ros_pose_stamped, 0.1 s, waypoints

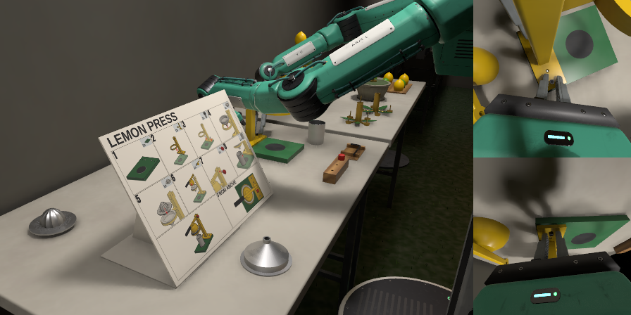R 646 -32 44, -6 50 -86, -99 -12 0, 16. L 656 80 41, -30 -41 -86, -81 59 0, 16. Base. Camera 158 1221 500, 38 -84 -39, -91 -41 0
right_pose: {position: {x: 0.6457, y: -0.0316, z: 0.0435}, orientation: {x: -0.723, y: 0.638, z: 0.198, w: 0.173}}
right_gripper: {position: 0.0156}
left_pose: {position: {x: 0.6561, y: 0.0796, z: 0.0414}, orientation: {x: 0.435, y: -0.861, z: 0.119, w: 0.236}}
left_gripper: {position: 0.0156}
base: {forward: 0.0000, left: 0.0000, turn_left: 0.000}

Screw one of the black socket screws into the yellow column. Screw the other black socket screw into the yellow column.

right_pose: {position: {x: 0.6448, y: -0.0313, z: 0.0418}, orientation: {x: -0.849, y: 0.457, z: 0.233, w: 0.124}}
left_pose: {position: {x: 0.6561, y: 0.0799, z: 0.0404}, orientation: {x: 0.634, y: -0.727, z: 0.175, w: 0.200}}
base: {forward: 0.0001, left: 0.0000, turn_left: 0.000}
